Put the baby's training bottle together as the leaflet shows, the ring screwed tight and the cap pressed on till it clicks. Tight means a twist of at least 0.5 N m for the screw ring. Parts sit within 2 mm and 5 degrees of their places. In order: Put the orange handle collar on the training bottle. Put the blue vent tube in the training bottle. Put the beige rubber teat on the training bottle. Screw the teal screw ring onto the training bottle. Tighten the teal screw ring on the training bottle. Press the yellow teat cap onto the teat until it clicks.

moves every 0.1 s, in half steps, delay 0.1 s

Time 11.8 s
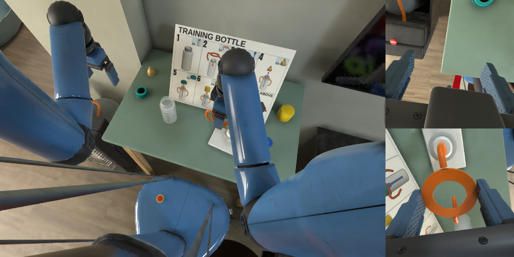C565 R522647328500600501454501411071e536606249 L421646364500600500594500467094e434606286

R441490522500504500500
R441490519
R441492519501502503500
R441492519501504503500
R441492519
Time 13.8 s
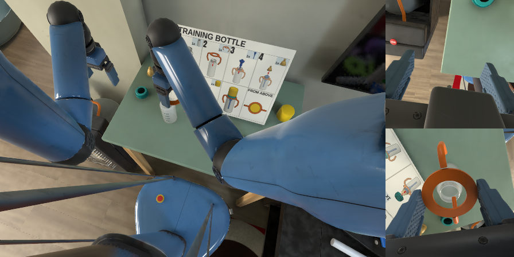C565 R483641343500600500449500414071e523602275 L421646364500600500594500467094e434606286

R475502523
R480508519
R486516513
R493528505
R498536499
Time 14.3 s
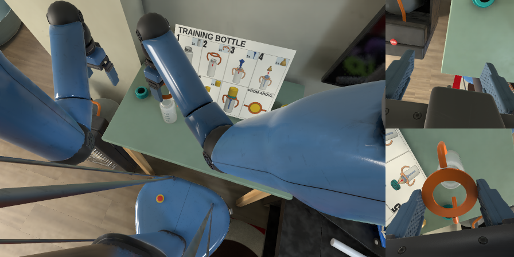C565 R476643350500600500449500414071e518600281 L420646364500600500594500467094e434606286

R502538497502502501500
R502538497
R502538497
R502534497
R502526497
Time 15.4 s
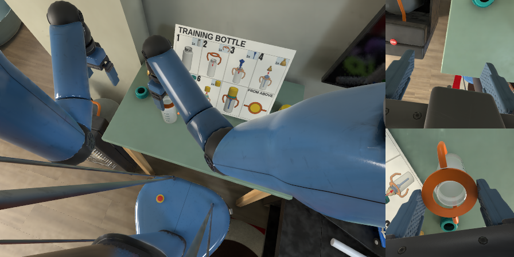C565 R476658350500600501448501414071e519600280 L421646364500600500594500467094e434606286

R498502496
R498502496
R498504496
hold
hold
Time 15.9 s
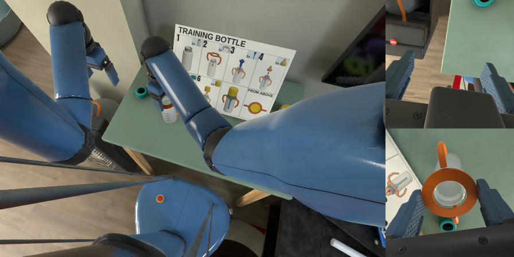C565 R475658350500600501448501414071e519600280 L421646364500600500594500467094e434606286

hold
R504502498
R504506498
R502510497
R502512497
R503514499
R503516499
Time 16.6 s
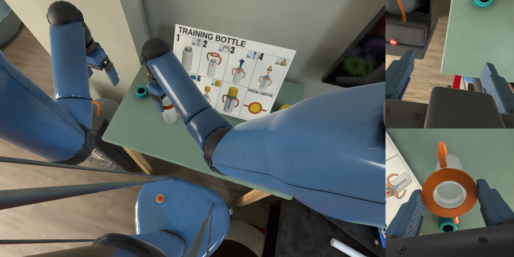C565 R475660350500600501448501414071e519600280 L421646364500600500594500467094e434606286

R501514498
R502512497
R502508497
R502506497
hold
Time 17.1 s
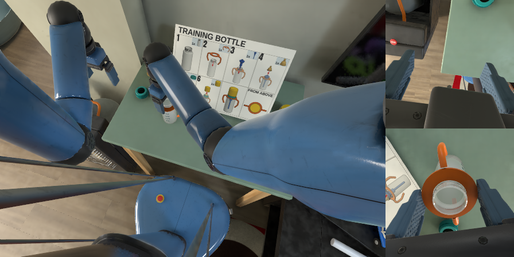C565 R476663350500600501448501414071e519600280 L421646364500600500594500467094e434606286

hold
hold
R502502497
R502504497500500500517
hold
hold
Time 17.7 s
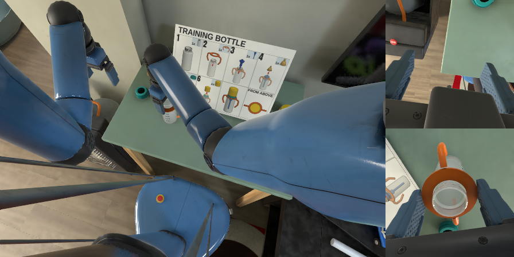C565 R476664350500600501448501414081e519600280 L421646364500600500594500467094e434606286

hold
hold
hold
R504490498
R505476496
R506458494
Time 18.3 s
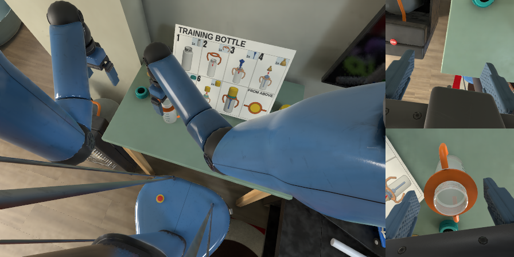C565 R476662350500600501448501414088e519600280 L421646364500600500594500467094e434606286

R508446493500500500503
R519450490500506500500
R532462484500512500496
R545478477502520501500
R557490473502528501489
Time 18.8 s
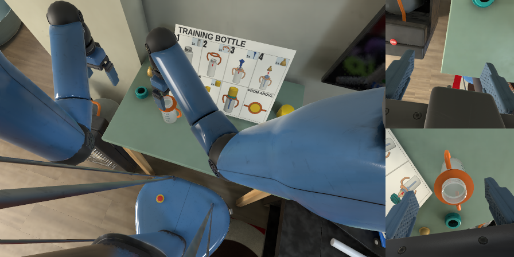C565 R481650347500600501443501418090e521602277 L420646364500600500594500467094e434606286

R563498469502530501500
R565500466502530501497
R566502464503530499500
R566502464503530499497
R565500466502530501500
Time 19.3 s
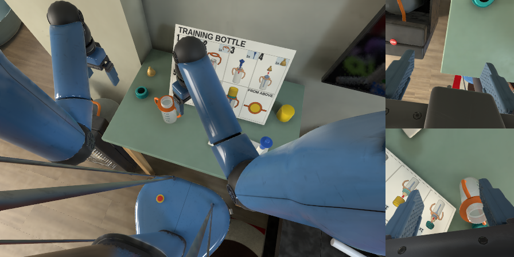C565 R499649339500600504421502438074e530605264 L421646364500600500594500467094e434606286

R562500468502530501497
R561500470503530499500
R560500472503530499497
R561498470502530501500
R563498469502530501497
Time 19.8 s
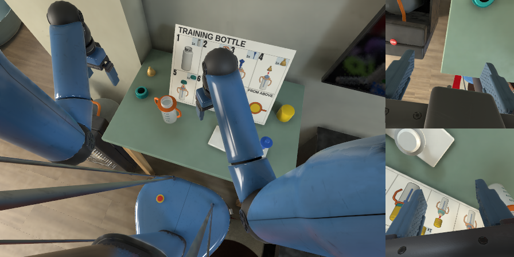C565 R516648331500600506407502464068e536606251 L421646364500600500594500467094e434606286

R564500468503530499500
R565502466503528499497
R567502467503528499500
R569502468503530499497
R566502469502530501500
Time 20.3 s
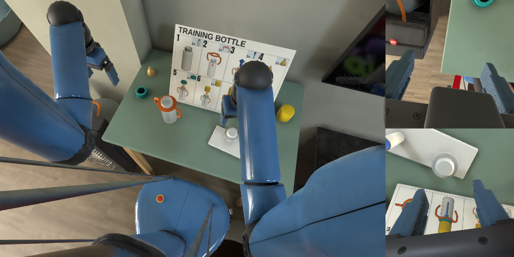C565 R534648322501600508400502492059e535604239 L421646364500600500594500467094e434606286

R566502469502530501496
R567502471503530499500
R567502471503530499497
R563506469501530498500
R556514470501528498500
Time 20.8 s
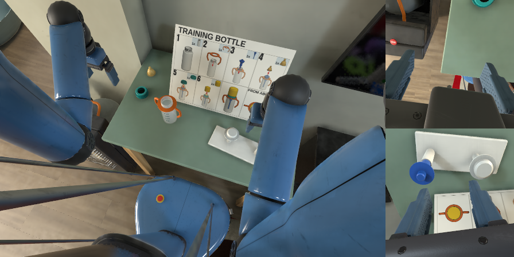C565 R552648315502599510402500521052e529603232 L421646364500600500594500467094e434606286

R542532478501518498500
R527544485500508500500
R516542488
R508530491
R503518495501500498500
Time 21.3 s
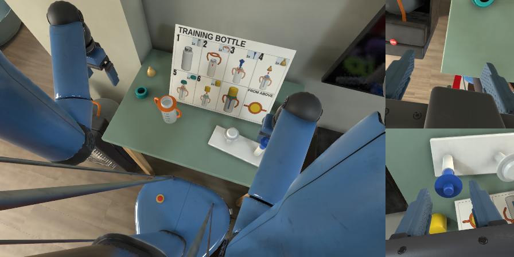C565 R560656310503599510406500533052e524602232 L421646364500600500594500467094e434606286

hold
R502502497
hold
R502502497500500500490
R501504498
R503506499500500500478
R503506499
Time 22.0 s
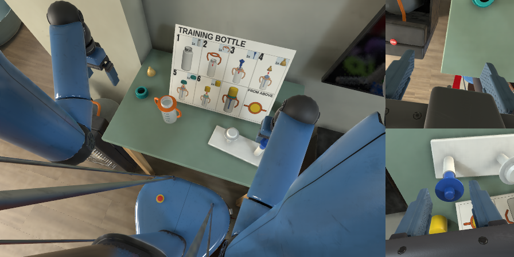C565 R560657310504599510406501533052e524602231 L421646364500600500594500467094e434606286

R504506498
hold
hold
R501502498500500500477
hold
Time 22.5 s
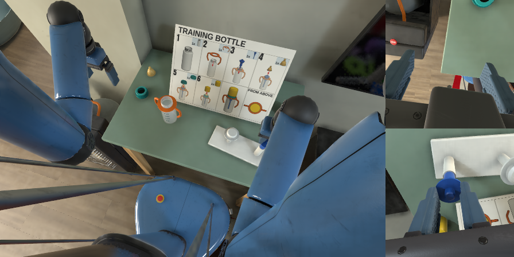C565 R560658310504599510406501533030e524602231 L421646364500600500594500467094e434606286

hold
hold
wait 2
R502492497
R502478497
R502458497
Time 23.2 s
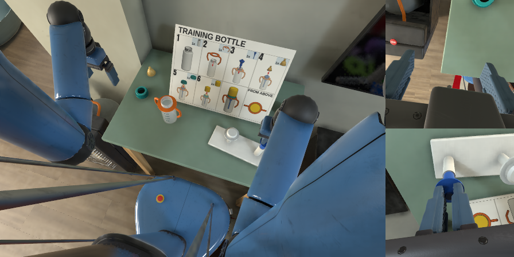C565 R560657310504599510406501533013e524602231 L421646364500600500594500467094e434606286

R502442497
R501436498
R500436500
R496440502500498500500
R490448506502496501500
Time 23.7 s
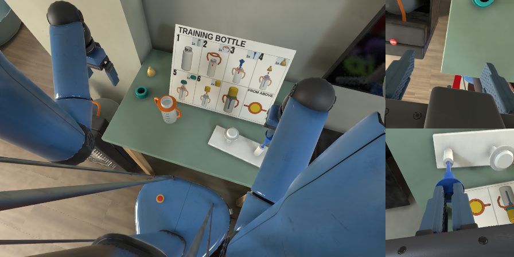C565 R560641310505599510406501533013e525603233 L421646364500600500594500467094e434606286

R468468512503488502500
R448486519504480500500
R440494521504478500500
R438496520506478501500
R438496524506476501500
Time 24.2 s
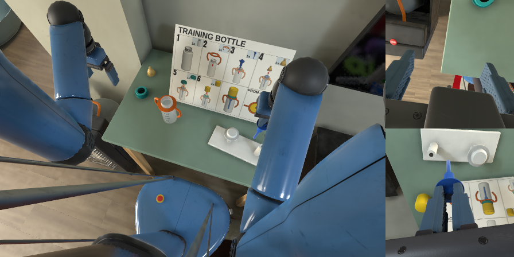C565 R549633315504599513402501520013e530603233 L421646364500600500594500467094e434606286

R436496528506476501500
R433496529506476501500
R431498528506476501500
R430496527506476501500
R431492528506478501500
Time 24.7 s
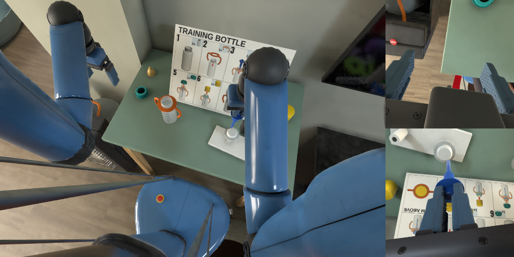C565 R530631323500598519400501498013e536604236 L421646364500600500594500467094e434606286

R433492529505478503500
R435496530503478502500
R437496531502480501500
R437494529500482500500
R438494527500482500500
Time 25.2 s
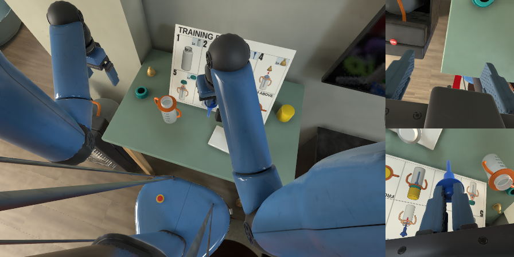C565 R511629331496598522403501477013e537605248 L421646364500600500594500467094e434606286

R439494525499482502500
R439494525497484501500
R438494527498484499500
R436494528500482500500
R436494528499482502500
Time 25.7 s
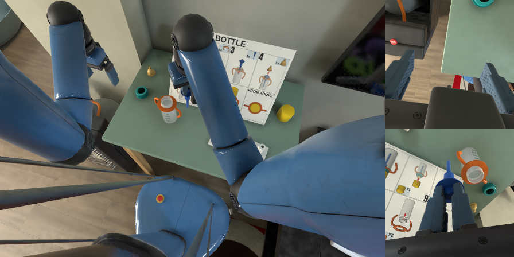C565 R493627340493598519408501461013e531605263 L421646364500600500594500467094e434606286

R438494527499484502500
R445496524500486500500
R461498517500488500500
R478498510
R491506504499496502500
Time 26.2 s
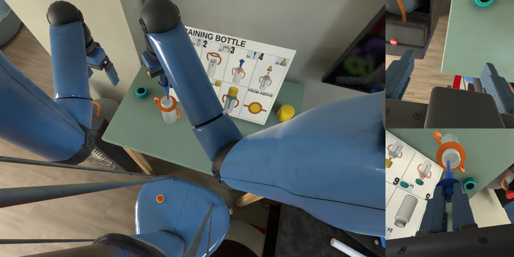C565 R477625347491598517414501448013e522602274 L420646364500600500594500467094e434606286

R499518502498498499500
R502536504495500497500
R501548503493500496500
R499556502493500496500
R496558502493500496500
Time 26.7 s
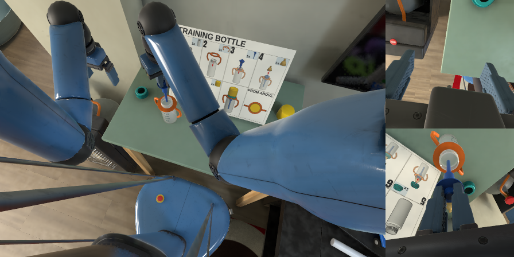C565 R476632349493599513415500447013e521602276 L421646364500600500594500467094e434606286

R499558502
R501556498
R503556495
R503552495
R502540497
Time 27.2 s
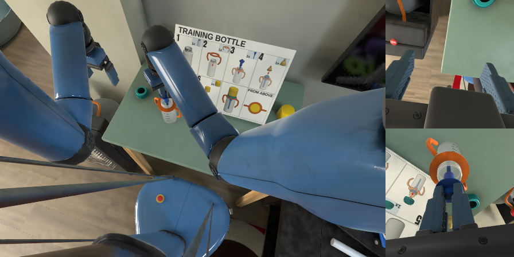C565 R475648350494599509415500447013e522602275 L420646364500600500594500467094e434606286

R501524498
R501510498
hold
hold
hold
hold
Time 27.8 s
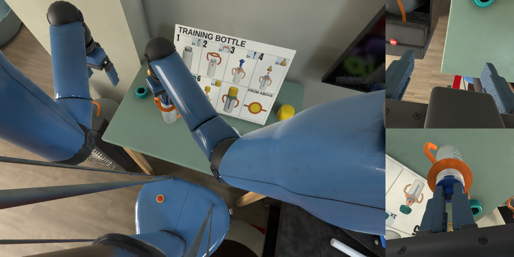C565 R476654350494599510415500447013e522602275 L421646364500600500594500467094e434606286

R498504499
R497506498
R498508499
R501510498
R502508497
R502506497
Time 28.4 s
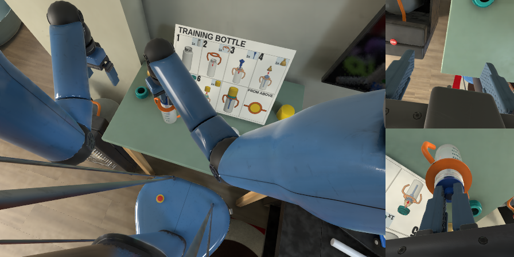C565 R475656350494599510415500447013e522602275 L421646364500600500594500467094e434606286

hold
hold
hold
R502502497
R502504497
R502506497
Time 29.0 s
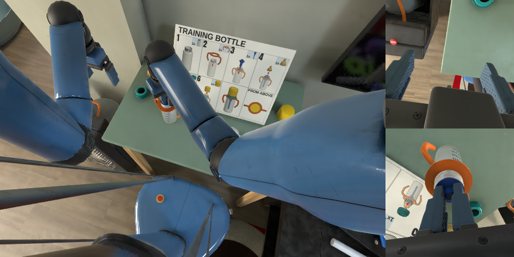C565 R475656350494599510415500447013e522602275 L421646364500600500594500467094e434606286

hold
R501502498
hold
hold
R501502498500500500517
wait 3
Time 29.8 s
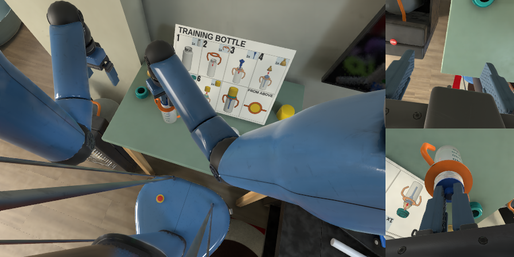C565 R475657350494599509415500447018e522602275 L421646364500600500594500467094e434606286

hold
hold
R502500497500500500530
R502498497
R501498498
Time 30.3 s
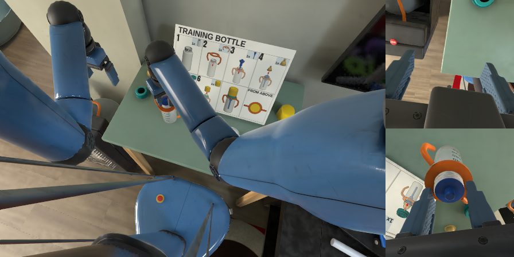C565 R475657350494599509415500447051e522602275 L421646364500600500594500467094e434606286

hold
hold
R502500497 L503502502
R503498495502502501503 L506504506500500500497
R505494491502502504500 L512510511502498501500
R504492489502502508505 L516514516503496499494
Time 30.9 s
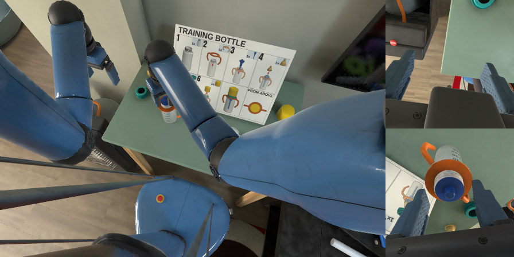C565 R475656350494599510415500447060e522602275 L421646365500600499594500467094e433606287

R503492486503504511500 L517514519
R504494484504504514506 L515512522503498499497
R502492485501508519500 L518512522503498499500
R502492485498512524500 L519512520503496499497
R502490485499512527500 L517512519
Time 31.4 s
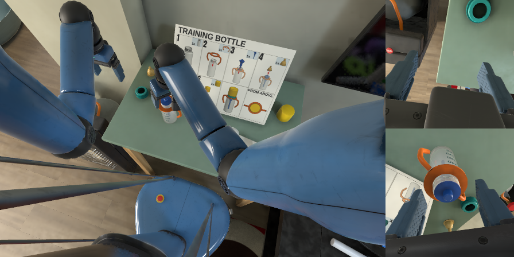C565 R476654347483598512413491451068e526604269 L425650371501600501595500470085e433606291

R502490485499512527505 L517512519502498501497
R503492486497512526500 L516512521503496499500
R504492484495514525500 L517514519
R503492486495514525500 L519514520503498499500
R502494485494514527505 L519512520503498499495
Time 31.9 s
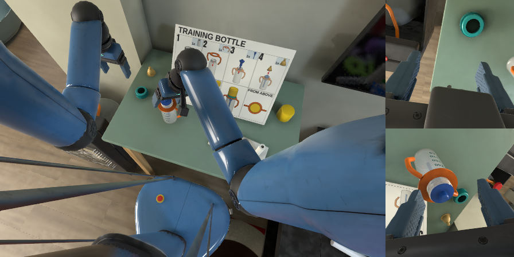C565 R476651343461591513413468463073e532605261 L429653377501600503596500473079e433605295

R502494485492516526500 L519512520502496501500
R504496484492516523500 L518512522503496499497
R505498482492516523500 L516514521
R504498484492516526505 L518514522503498499497
R507498483491516525500 L519512523
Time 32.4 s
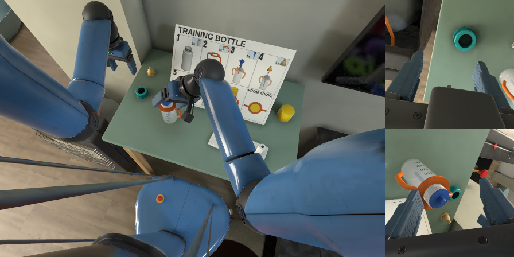C565 R476649340442580514419445479078e535606253 L434657384501600504597500475071e433605300

R509500484489518524500 L519512520502496501497
R508502486489518524500 L519510520503496499500
R506502485489518524503 L519508520
R507502483487520523500 L518510522503498499500
R509504484487520523500 L518510522503496499495
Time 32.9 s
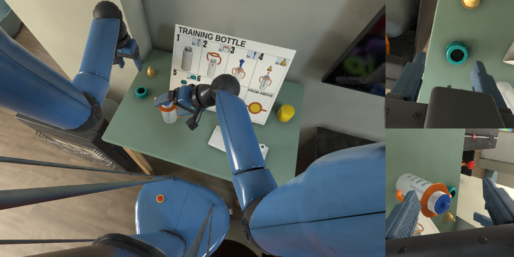C565 R478648336428567518432427499086e536605246 L439660391502600506597500478065e434604306

R508506486486520524500 L518512522
R508508486484520523500 L519512523503498499497
R509508489484520523500 L519512523503496499500
R509508489484520523503 L517512519502496501497
R509508489484520523500 L517512519502498501500
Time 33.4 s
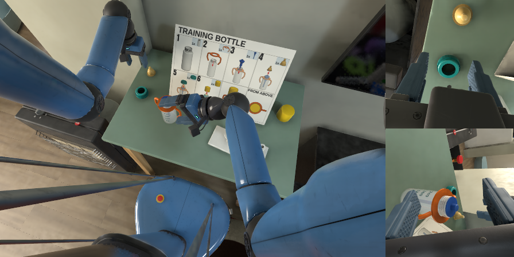C565 R480649333418552524452415522086e536604239 L444663398502600508598500481057e436603312

R509508489485520522500 L517512519503498499497
R509510489484522521500 L514512520503496499500
R508512491483522522500 L513516517
R508512493483520522500 L512518516503498499500
R509512496483520522500 L511522513
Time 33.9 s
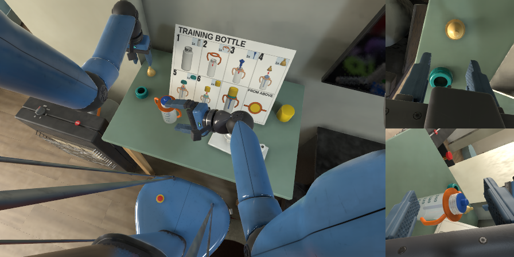C565 R482652331414539534478413544089e536603234 L448667404501600509599500484051e437601318

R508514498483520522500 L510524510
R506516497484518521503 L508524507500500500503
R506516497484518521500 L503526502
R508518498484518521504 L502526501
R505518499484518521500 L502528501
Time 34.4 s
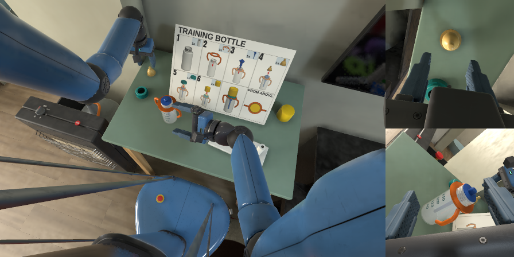C565 R484655331415527545506420559089e535603232 L450674407502600510599500484051e438599322

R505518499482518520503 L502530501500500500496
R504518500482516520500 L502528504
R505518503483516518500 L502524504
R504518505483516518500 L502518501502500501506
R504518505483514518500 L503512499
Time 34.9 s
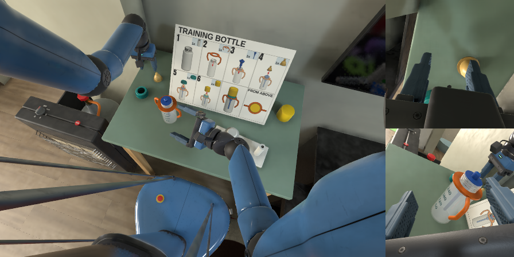C565 R485660331419520555531435569094e536603233 L450682408502600509599500484050e439597326

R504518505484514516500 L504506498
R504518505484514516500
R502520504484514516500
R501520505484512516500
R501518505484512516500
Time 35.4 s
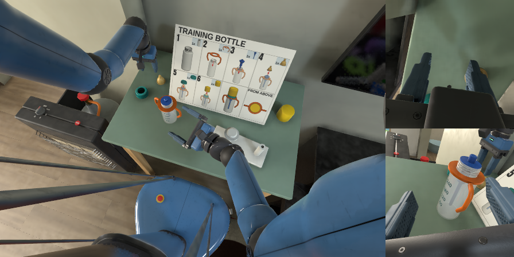C565 R485664333424516563550453573094e537604235 L450683408501599510599500484050e439597327

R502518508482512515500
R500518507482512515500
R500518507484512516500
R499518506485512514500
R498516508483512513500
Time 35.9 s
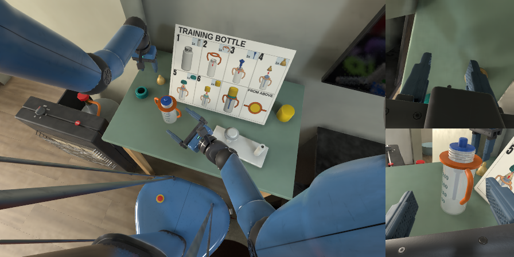C565 R485669336429515569564474572094e538604239 L450683408501599510599500484050e439597327

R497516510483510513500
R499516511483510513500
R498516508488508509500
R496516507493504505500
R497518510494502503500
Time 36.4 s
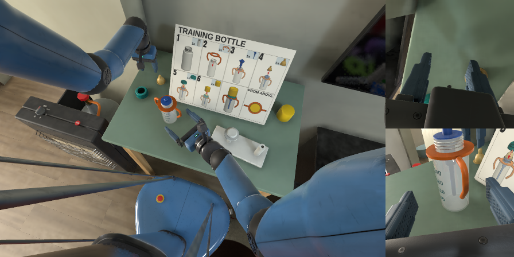C565 R484674339434518573573494568094e538605244 L450683408501599510599500484050e439597327

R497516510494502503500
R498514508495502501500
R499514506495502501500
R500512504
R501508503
